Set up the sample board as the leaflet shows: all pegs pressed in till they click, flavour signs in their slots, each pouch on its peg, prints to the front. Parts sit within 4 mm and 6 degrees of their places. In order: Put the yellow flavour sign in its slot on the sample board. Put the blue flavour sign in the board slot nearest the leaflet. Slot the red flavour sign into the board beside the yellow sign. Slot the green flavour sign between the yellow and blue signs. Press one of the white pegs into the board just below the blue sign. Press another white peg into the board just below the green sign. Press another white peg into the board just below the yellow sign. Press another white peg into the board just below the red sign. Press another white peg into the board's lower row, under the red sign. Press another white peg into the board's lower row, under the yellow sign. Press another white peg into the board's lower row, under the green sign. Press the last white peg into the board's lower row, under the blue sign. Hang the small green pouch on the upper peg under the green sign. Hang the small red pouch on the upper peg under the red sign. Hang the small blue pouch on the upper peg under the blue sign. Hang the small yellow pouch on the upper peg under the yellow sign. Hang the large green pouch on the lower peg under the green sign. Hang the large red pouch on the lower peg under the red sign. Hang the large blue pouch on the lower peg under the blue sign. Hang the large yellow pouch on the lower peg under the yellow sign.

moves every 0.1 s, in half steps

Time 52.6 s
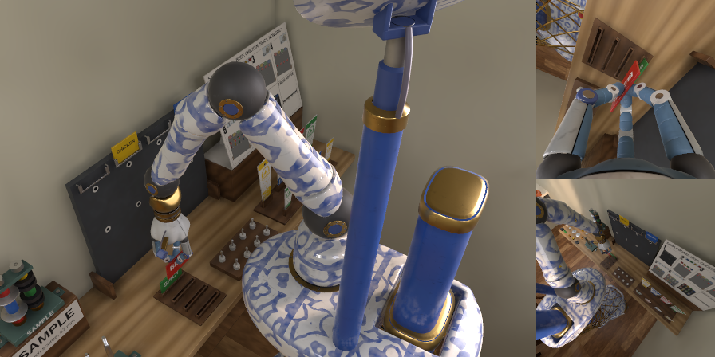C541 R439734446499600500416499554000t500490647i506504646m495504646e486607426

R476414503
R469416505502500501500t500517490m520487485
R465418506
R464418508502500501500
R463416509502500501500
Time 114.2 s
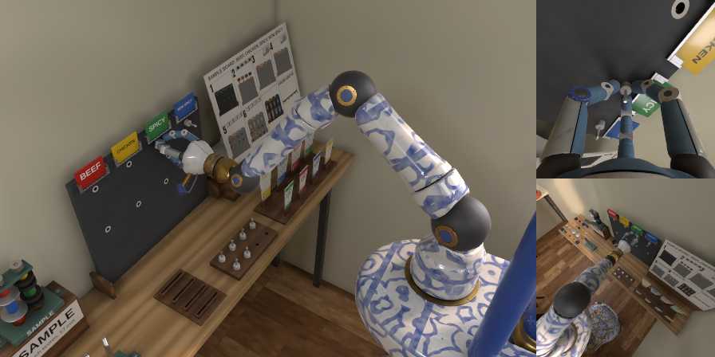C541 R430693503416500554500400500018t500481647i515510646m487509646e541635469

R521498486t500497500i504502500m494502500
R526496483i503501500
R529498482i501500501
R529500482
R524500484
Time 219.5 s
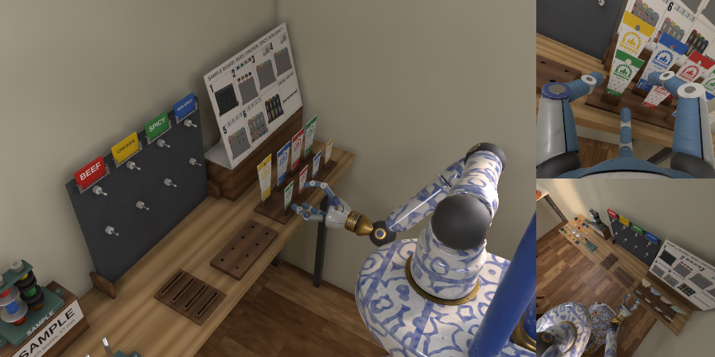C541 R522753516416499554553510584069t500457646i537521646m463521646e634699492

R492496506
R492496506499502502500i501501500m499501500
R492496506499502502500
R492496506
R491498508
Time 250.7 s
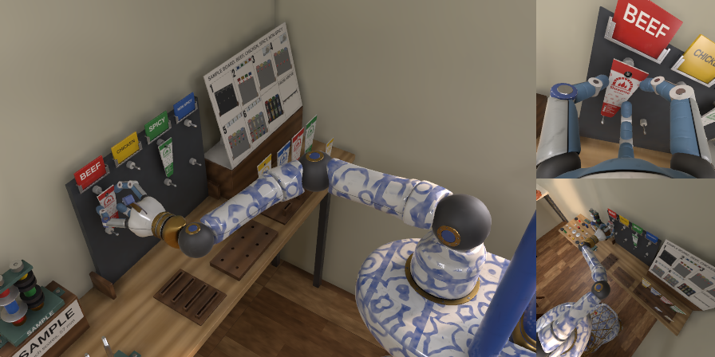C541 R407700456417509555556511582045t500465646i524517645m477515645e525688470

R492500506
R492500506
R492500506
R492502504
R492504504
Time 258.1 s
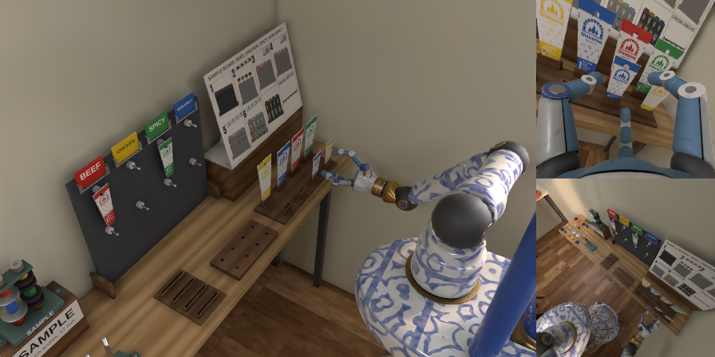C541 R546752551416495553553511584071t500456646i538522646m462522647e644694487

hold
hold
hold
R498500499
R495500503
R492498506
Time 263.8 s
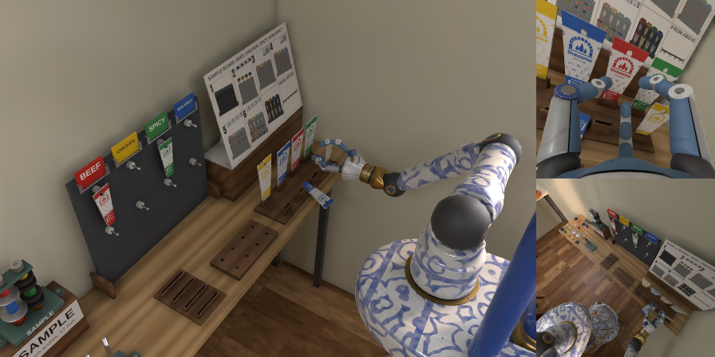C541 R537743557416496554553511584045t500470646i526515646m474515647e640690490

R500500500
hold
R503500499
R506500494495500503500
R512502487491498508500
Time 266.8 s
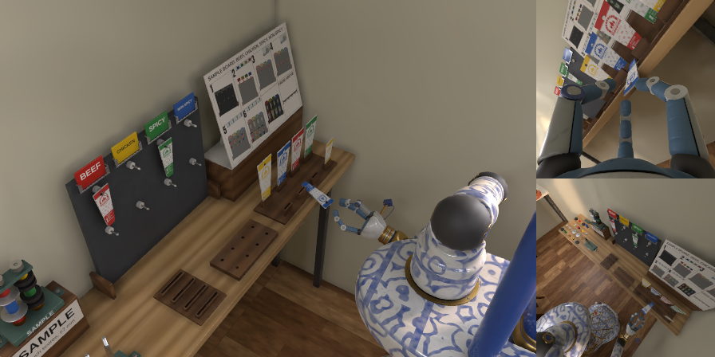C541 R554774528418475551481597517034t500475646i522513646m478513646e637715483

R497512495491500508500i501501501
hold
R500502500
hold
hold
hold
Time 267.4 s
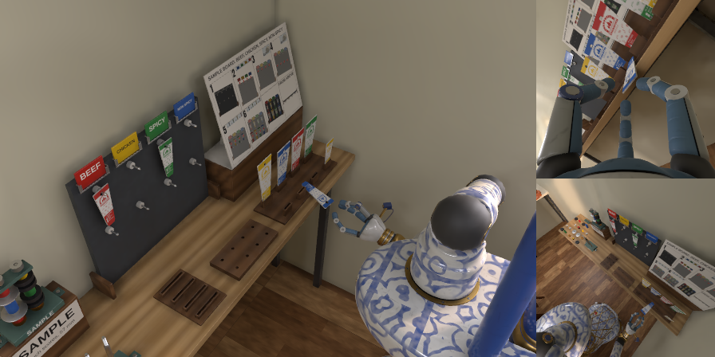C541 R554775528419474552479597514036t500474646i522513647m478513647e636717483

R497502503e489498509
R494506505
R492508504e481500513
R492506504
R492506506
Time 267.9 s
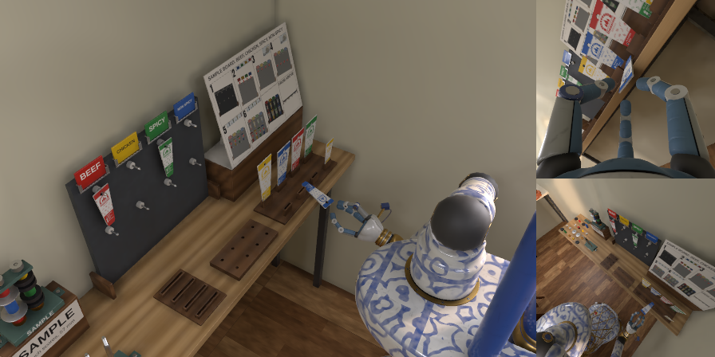C541 R552777529419474552479597514036t500474646i522513647m478513647e633718485

R492506506
R492504506
R490502505
R490500505
R492498506
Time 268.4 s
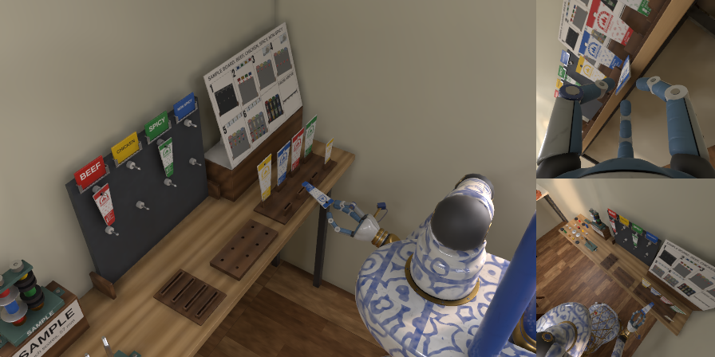C541 R550778531419474552478597514036t500474646i522513647m478513647e630719486

R492496506
R492496506
R490496505
R490496505
R490496505
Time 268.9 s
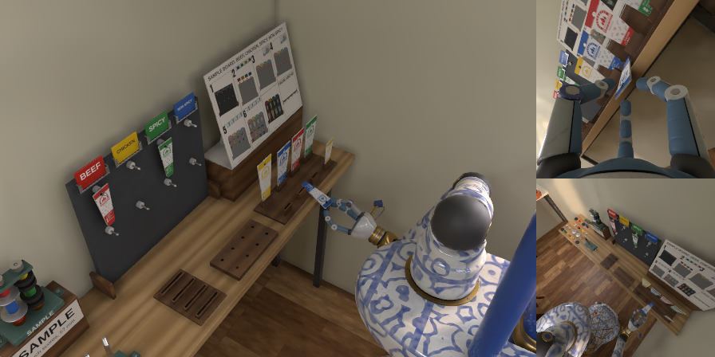C541 R547777532419474552479597514036t500474646i522513647m478513647e629718487

R492498506
R492498506
R492496506
R492496506
R490496505
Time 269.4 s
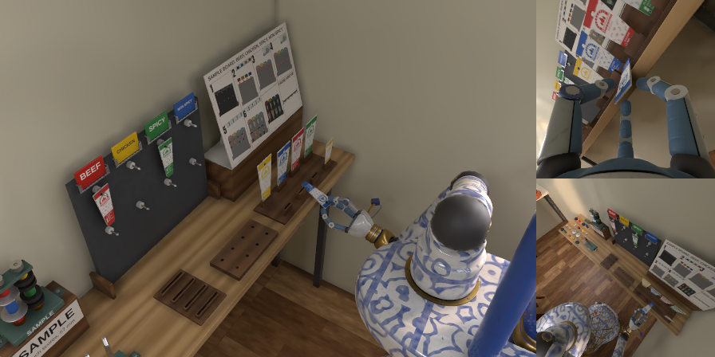C541 R545776534419474552479597514036t500474646i522513647m478513647e628718488

R490496505
R490496505
R492496506
R492496506
hold
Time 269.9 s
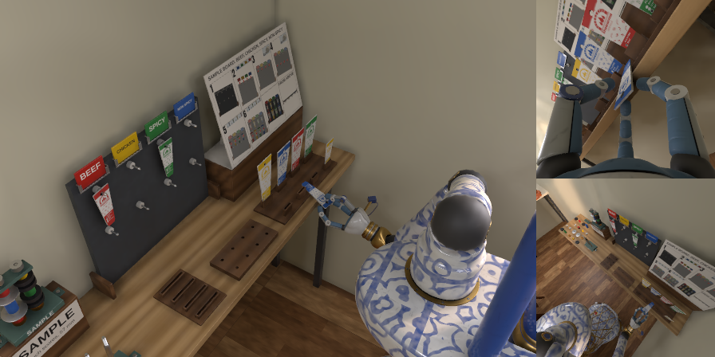C541 R543775535419474552479597514036t500474646i522513647m478513647e626718489

hold
hold
Rt500503501i496497500m503498500
Rt500508501i491494500m508495500
Rt500502500i498498499m502499499
Rt500505498i493496497m507496497
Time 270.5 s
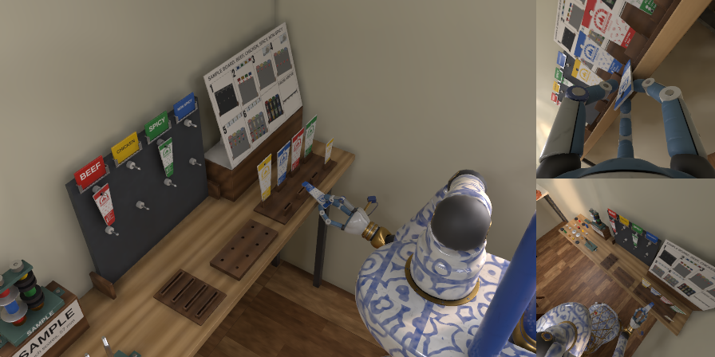C541 R543775535419474552479597514025t500479647i517510647m482510646e626718489

Rt500504500i497498500m503499500
hold
Rt500503501i498499501m501499502
Rt500502499i498499499m501499499
Rt500506497i492496496m507495496
Rt500501500i499500500m501500500
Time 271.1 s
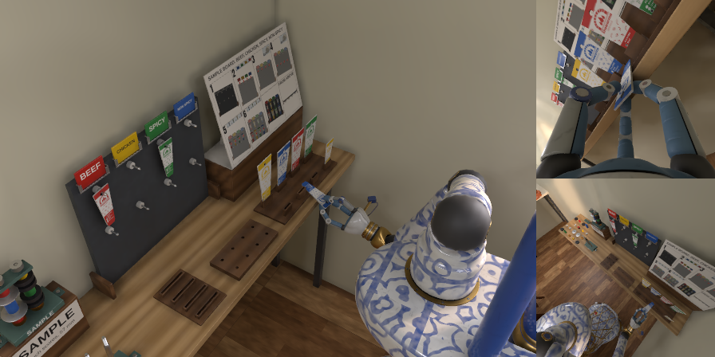C541 R543775535419474552479597514014t500485646i512507646m487508645e626718489

Rt500503499i496498499m504498499
Rt500500501i501500502m499501502
Rt500503501i498499501m502499501
Ri498499501m502499501
Rt500504501i496498501m503498501
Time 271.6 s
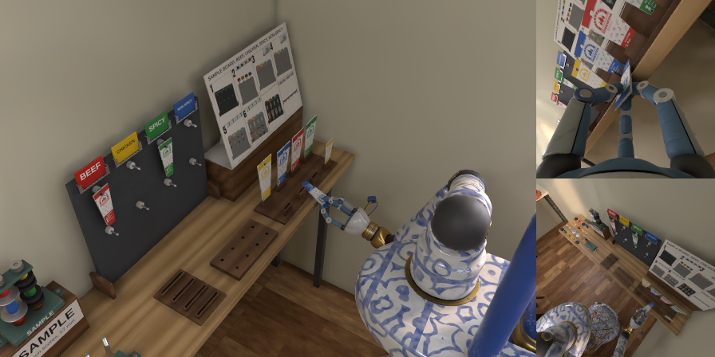C541 R543775535419474552479597514008t500488647i510506647m489507646e626718489

Rt500505500i496497500m504498500
Rt500500499i500499500m504497500
Rt500500499m505497499
Rm505496499
Rt500507498i493496497m503497498
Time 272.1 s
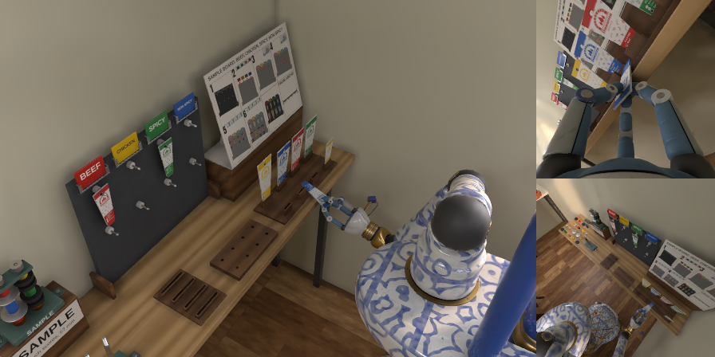C541 R543775535419474552479597514004t500488647i509505647m494504647e626718489

Rt500511496i488493494m507495495
Rt500515493i484491490m511493491
Rt500513493m512492491
R500498500i487490491
R500490500t500512494
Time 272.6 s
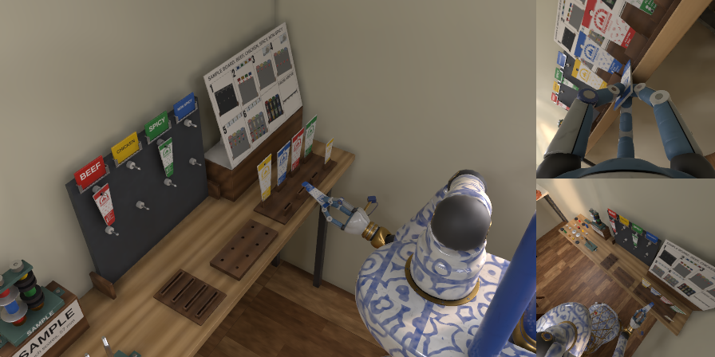C541 R543775535419474552479597514000t500491647i506505646m494505646e626718489

R500478500
R500466500
R500456500
R499448497503500499500
R497444497504500493500
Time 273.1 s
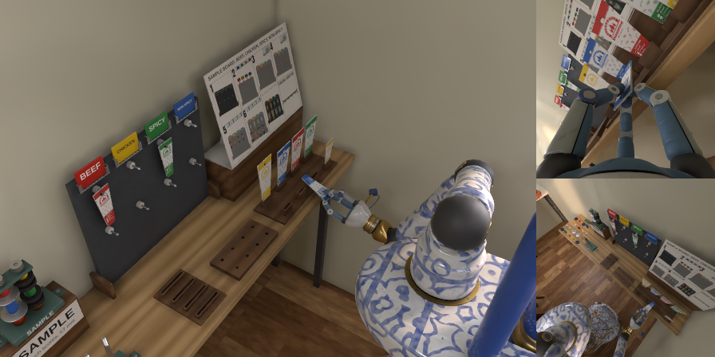C541 R542766535419475552479597515000t500490647i506504646m494504646e630709491

R495448494509500484500
R494452492515500480500e521440507
R493454489518500476500
R492454487517500474500i488490492m512492492
R492454485517500474500
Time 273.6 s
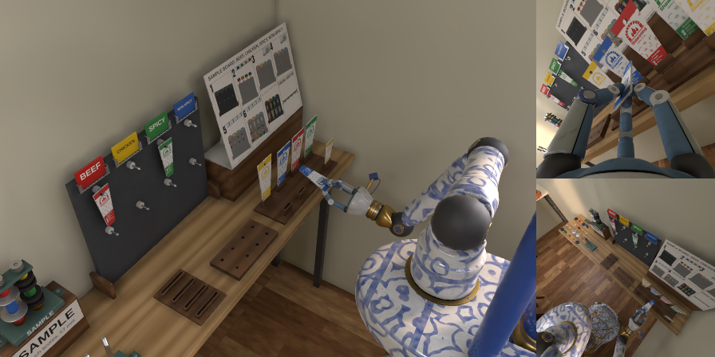C541 R541754533416483551496597525000t500490647i506504646m494504646e635693493

R492454487516500476500
R493454487516500476500
R492454487516500476500
R492454487519500474500
R491454489517500474500
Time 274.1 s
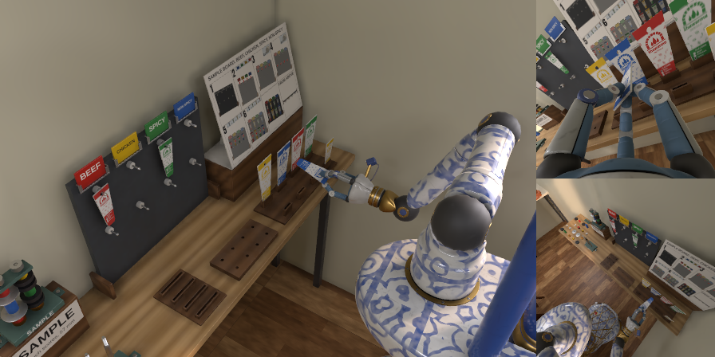C541 R539741529414497550520589541000t500490647i506504646m494504646e636674493

R491454489516500476500i486491491
R492454487516500476500e495432490
R492454487516502476500
R493454487517502474500i487491491
R490456486517500474500
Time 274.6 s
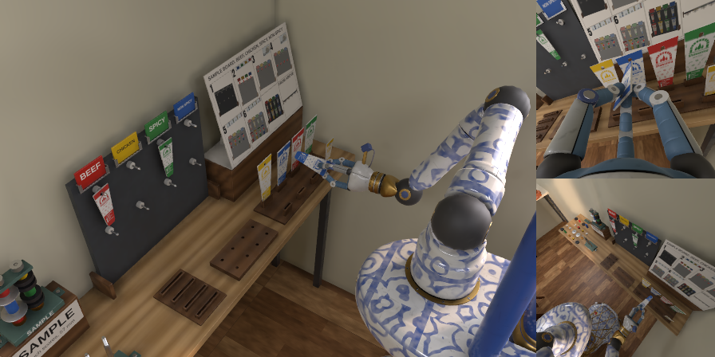C541 R537729525415509552540575553000t500490647i505504646m494504646e633655490

R490456486516500476500
R492454487516502476500
R492454485516502476500
R492460485515500478500
R493466489512500481500
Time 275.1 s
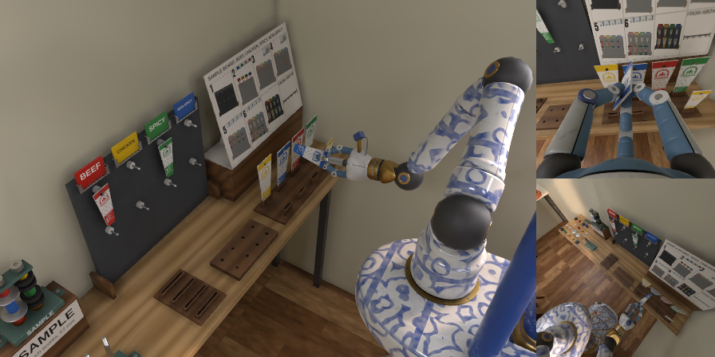C541 R535719522418519554554557562000t500490647i505504646m494504646e625634484

R494476494509502486500
R495484496507502492500
R498492499503500497500
R500496500
hold
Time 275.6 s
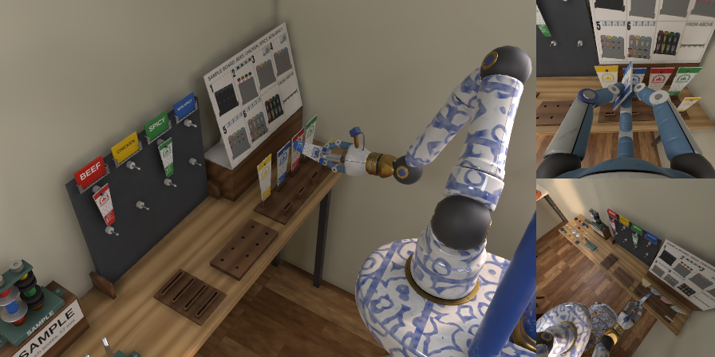C541 R534715521420523556559548565000t500490647i505504646m494504646e621628481

R500500500
Rt500516491i483489487m517490488
Rt500522486i476485480m524486481
Ri475484479m524485480
Rt500522486
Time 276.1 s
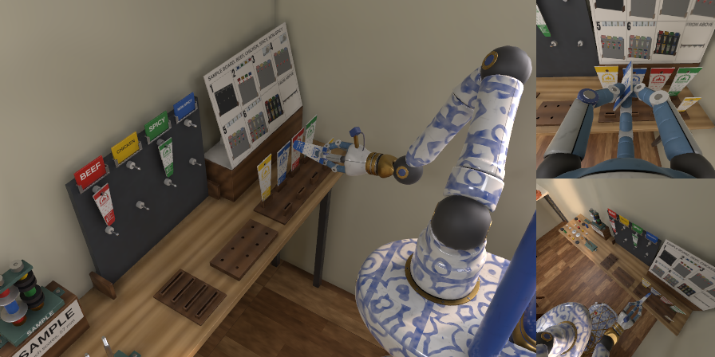C541 R534715521420523556559548565000t500491646i505504646m494504646e621628481

hold
hold
R498500499501498496500
R498502499502494492500
R496502501506488489500
R496502501506484487500
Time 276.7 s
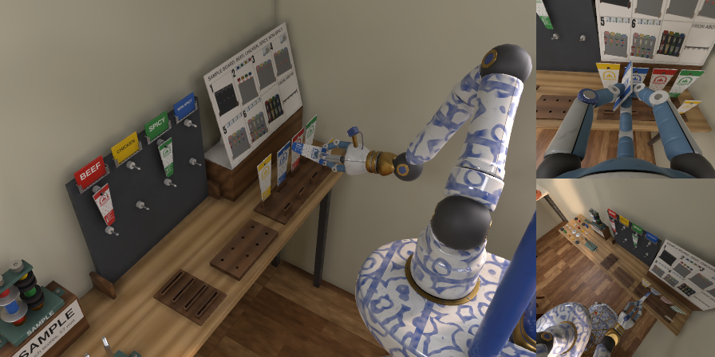C541 R533715521419526552558543570000t500491647i505504646m494504646e620626480

R494502500505480483500
R494502500506478481500
R492504500509478480500
R491504501509478480500
R492502500509478480500
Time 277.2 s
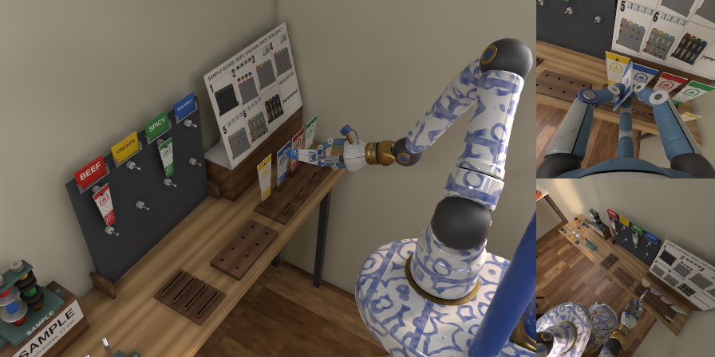C541 R531716520415538538549528583000t500491646i504504646m494504646e618622477

R492502500507478479500
R492504500507478479500
R492504500509478480500
R492502500509478480500
R492502500507478479500
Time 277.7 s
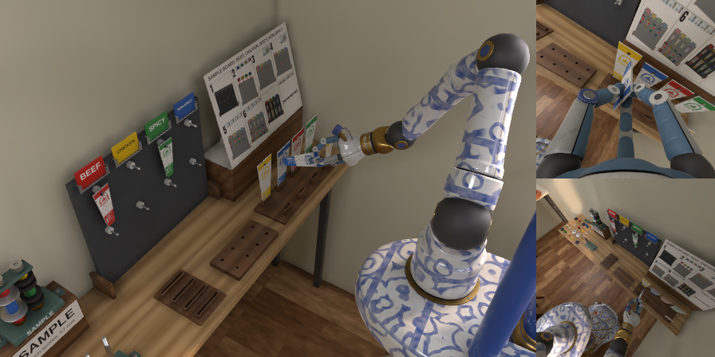C541 R529718520417551524535513593000t500491646i504504646m494504646e614618474

R492504500507478479500
R491504501509478480500
R492504500509478480500
R492502500509478480500
R489502501507478479500
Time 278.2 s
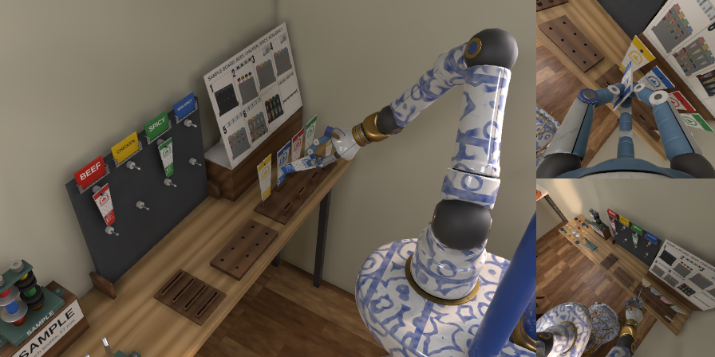C541 R527719519424564513517501599000t500491646i504504646m494504646e607615473

R489504501507478479500
R490504499509478480500
R490504499509478480500
R489504501509478480500
R489504501507478479500
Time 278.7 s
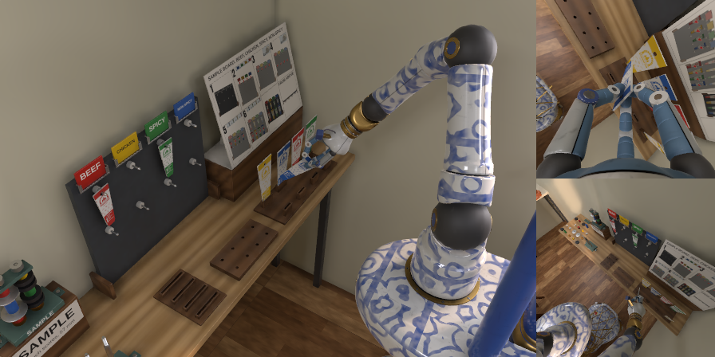C541 R525721519434575504498493600000t500491646i504504646m494504646e595612471

R487506500507478479500
R485506500509478478500
R485506500509478478500e447498490
R485506500509478480500
R485508500509478480500e443502488
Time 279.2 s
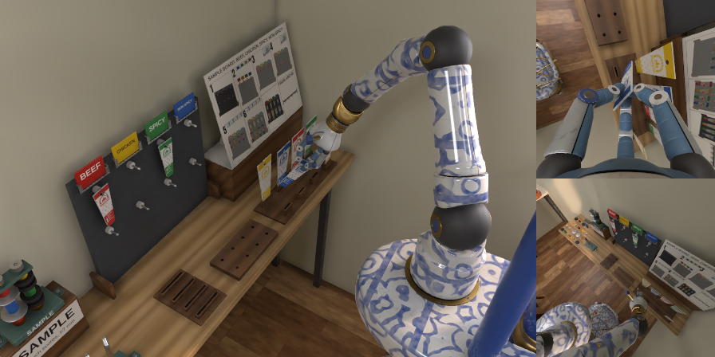C541 R521723519451587498473488596000t500491646i504504646m494504646e583612470

R487508502509480480500
R485506502509478480500e442504486
R485508502509478478500
R485508500509478478500e442508484
R485508500509478480500
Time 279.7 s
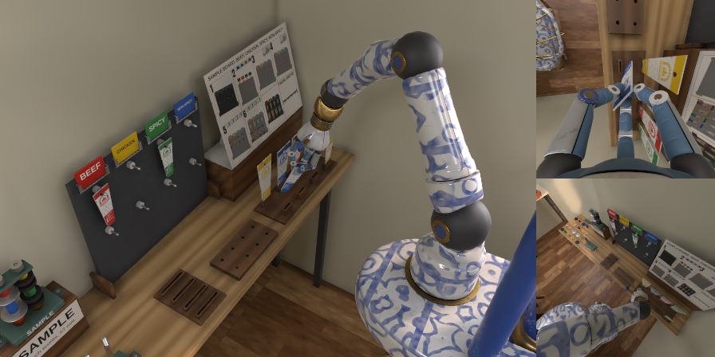C541 R518725519467594497454487588000t500491646i504504646m494504646e568613466

R485508500509478480500e445512483
R487508502509480480500
R485508500509478478500e443514480
R485508502509478478500e442516478
R483508501509478480500e443520476
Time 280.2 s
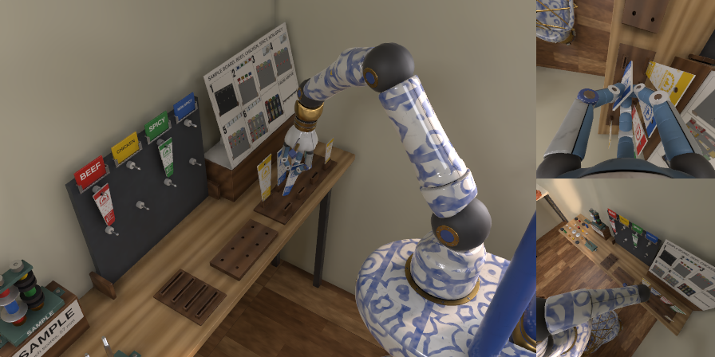C541 R515728520487599500434492575000t500491646i504504646m494504646e554617462

R485508500509478480500
R485508500509478480500e449522476
R485508500509478480500e446524472
R484510499509478480500
R485510500509480480500e450526472
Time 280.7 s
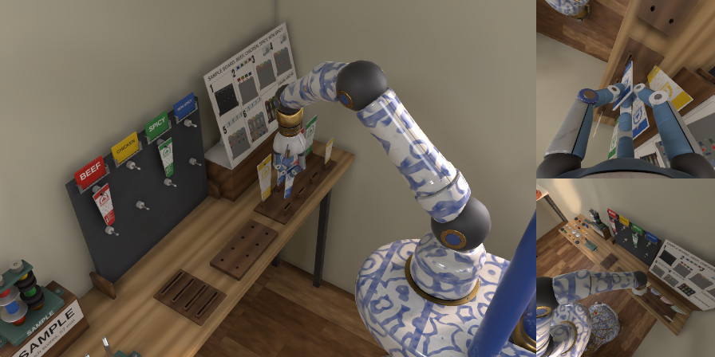C541 R511730520505600506419500559000t500491646i504504646m494504646e542623456

R489512501507482483500
R490516499506486487500e464524480
R496520501
R498520499501498496500
Re489510494
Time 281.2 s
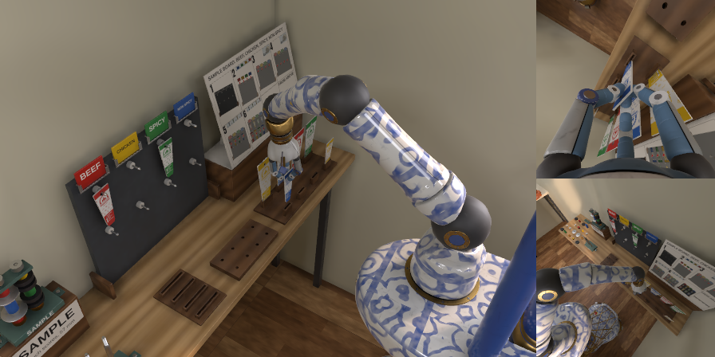C541 R510734520512599510415505552000t500491646i504504646m494504646e534628452

hold
hold
hold
R500502500
R500506500
R500508500502498501500e493506496
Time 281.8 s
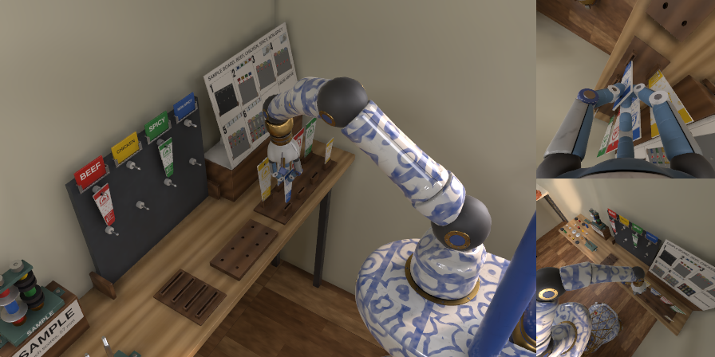C541 R510735520513599511415505552000t500491646i504504646m494504646e532629451

R500510500
R500510500e490510493
R498510499500498500500
R498510499e490510493
R500510500
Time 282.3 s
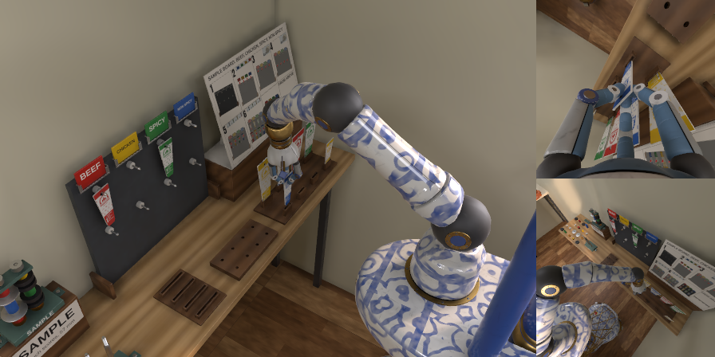C541 R510738520512599512414505551000t500491646i504504646m494504646e530632450

R500510500e489510494
R500510500
R500512500e488512492
R502512501
R502510501e490510493
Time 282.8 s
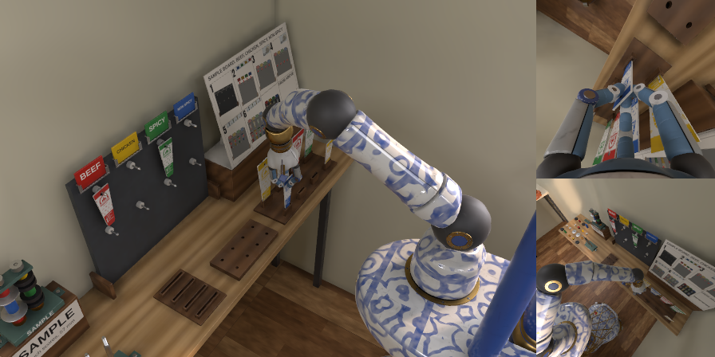C541 R510741520512599512414505551000t500491646i504504646m494504646e527635449

hold
hold
hold
R500500500
R500504500
R500508500e493510496
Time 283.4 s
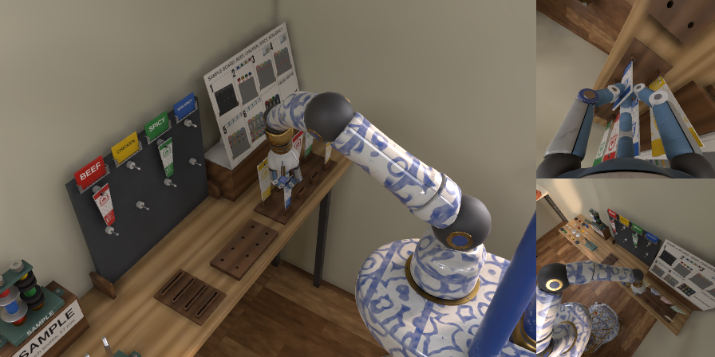C541 R510742520512599512414505551000t500491646i504504646m494504646e526636448

R500508500
R501508498e490512493
R501510498
R500510500e490514493
R500510500
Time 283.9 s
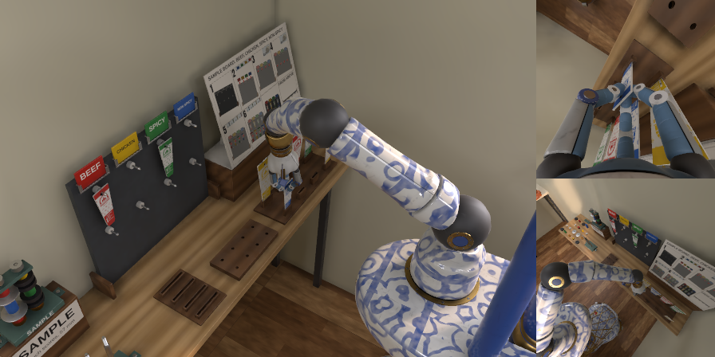C541 R510744520512599512414505551000t500491646i504504646m494504646e524639447

R500510500e490512493
R502508501
R500508500
hold
hold
